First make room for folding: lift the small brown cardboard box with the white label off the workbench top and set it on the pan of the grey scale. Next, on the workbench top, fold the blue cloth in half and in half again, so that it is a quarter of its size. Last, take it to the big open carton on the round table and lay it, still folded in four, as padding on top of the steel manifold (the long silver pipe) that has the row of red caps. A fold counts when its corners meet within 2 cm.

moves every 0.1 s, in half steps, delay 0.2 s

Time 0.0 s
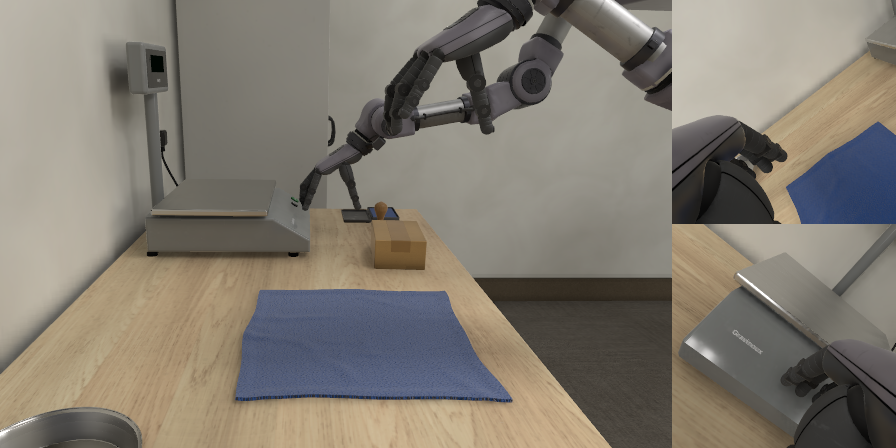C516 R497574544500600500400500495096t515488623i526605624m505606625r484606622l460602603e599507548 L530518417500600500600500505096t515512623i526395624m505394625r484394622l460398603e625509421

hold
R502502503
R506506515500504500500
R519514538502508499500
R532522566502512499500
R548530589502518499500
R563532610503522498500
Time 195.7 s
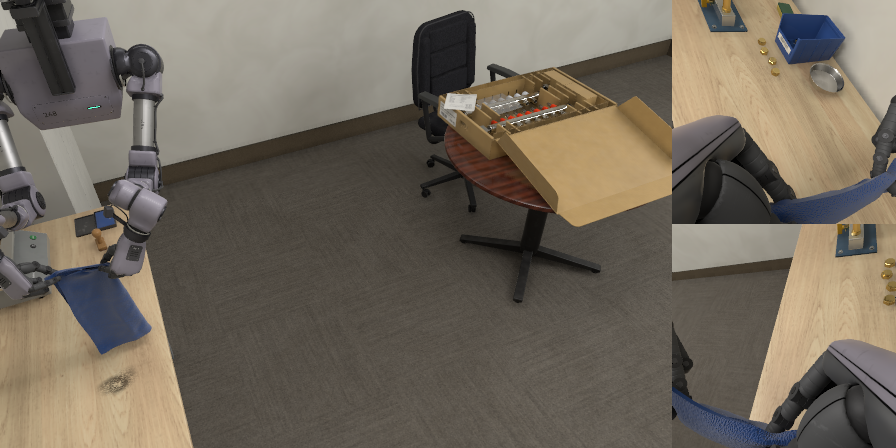C540 R315749499549563560535549420001t515529624i520546624m505545563r488543556l472540550e273737565 L344749507425561527491451587001t514472625i520455624m505455563r488457556l472460551e352738587

R512534454478502497500 L512534454480494490500
R513532451477504495500 L513530451478494490500
R513534451475506495500i499490496 L516534453477494489500
R512534454475506495500 L514536453478496490500
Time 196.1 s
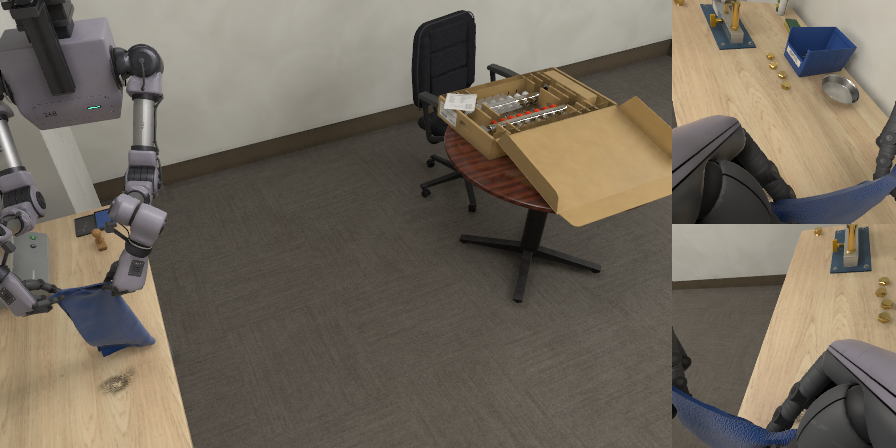C540 R318758491550569552535539415001t515529624i520547624m505545563r488543556l472540550e273737564 L346757498429568518487461591001t514472625i520455624m505455563r488457556l472460551e352737586

R512538458473504496500 L513538458476498491500
R512540458473504496500t501514497i499488495 L513538458475498494500
R513544462475506495500 L512542460475498494500
R512544465475506494500 L513544462475498494500
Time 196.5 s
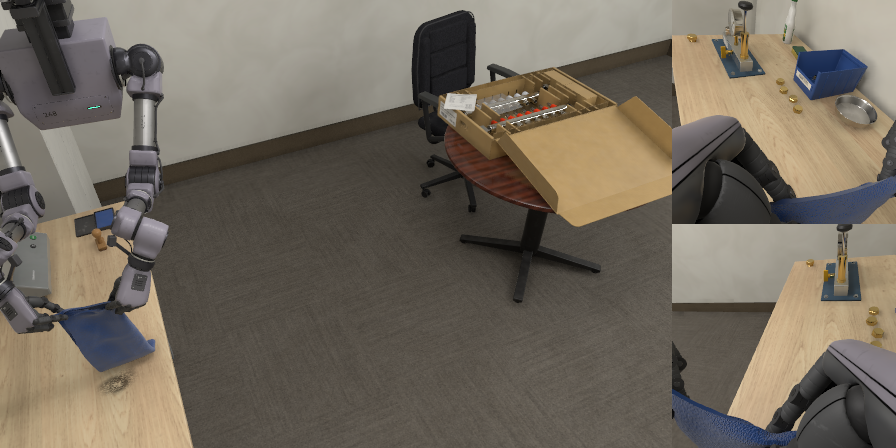C540 R320765480554575539534523409001t515529624i520546624m505545563r488543556l472540550e273736563 L349765488433574506483477596001t514471625i520455624m505455563r488457556l472460551e353737585

R510550467474504492500t501515496 L512548465474498492500
R508554474475504494500 L511552469477498493500
R508558480477504493500 L509556476477498493500
R508560491479504492500 L510558484479498494500
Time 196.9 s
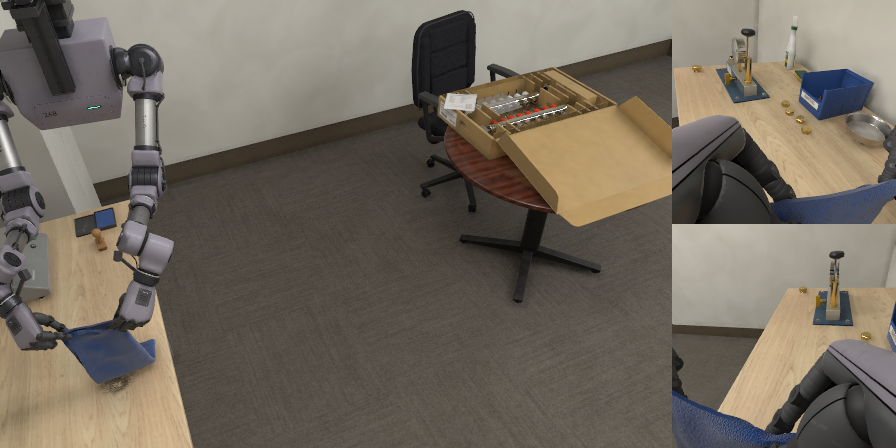C540 R323774472558578524532506405001t515529625i520546624m505545563r488543556l472540550e273737564 L352774480436577493482494598001t514471625i520455624m505455563r488457556l472460551e356737585

R501562504481504494500 L506562498481498494500
R497562518484504495500 L503562509484498495500
R496560527486504496500 L499562521486500496500
R495554531491504497500 L498554526489500497500
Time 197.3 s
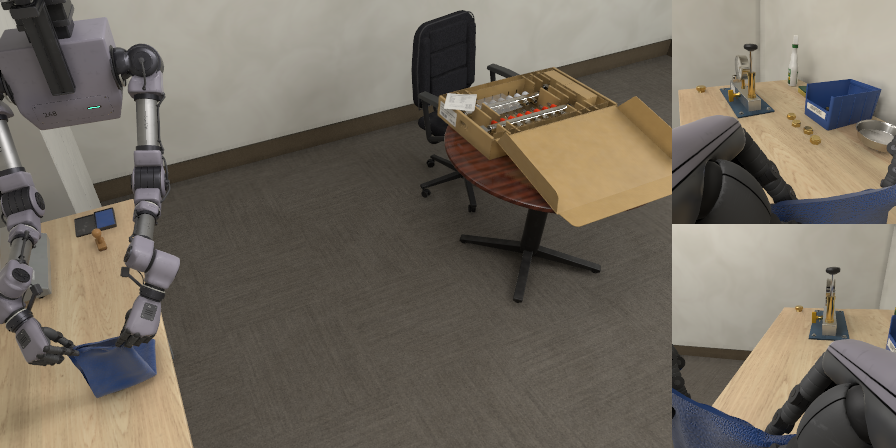C540 R324786469562578511530490405001t515530625i520546624m505545563r488543556l472540550e272738565 L354785476440577481481509598001t514471625i520454624m505455563r488457556l472460551e358737586

R498534520493502498500 L497534518493500498500
L498512507
R501498497
hold
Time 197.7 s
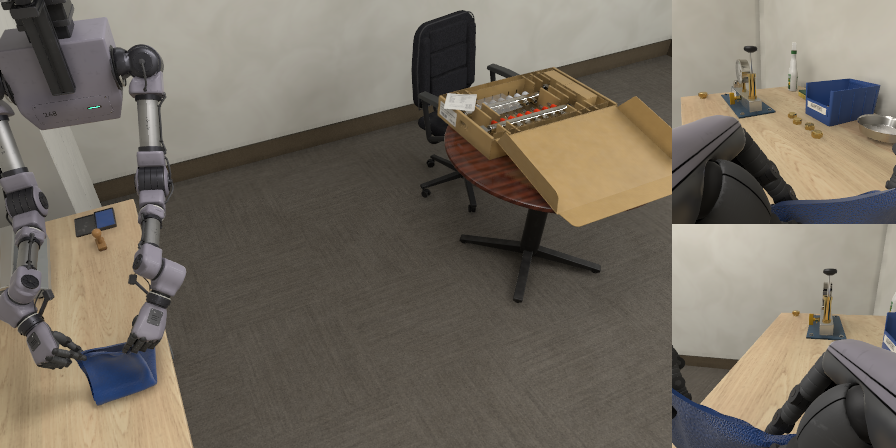C540 R324797475563577504527483405001t515530625i520546624m505545563r488543556l472540550e270743571 L353796480441577475481517597001t514471625i520454624m505455563r488457556l472460551e358740590

hold
hold
hold
hold
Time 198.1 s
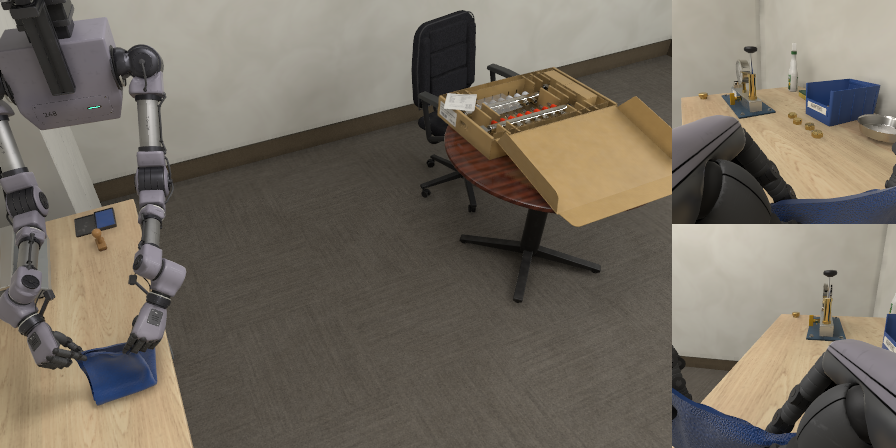C540 R324796474563577504527482405001t515530625i520546624m505545563r488543556l472540550e270743572 L353796480441577475481517597001t514471625i520454624m505455563r488457556l472460551e358740590

hold
hold
hold
R501500502 L501500504
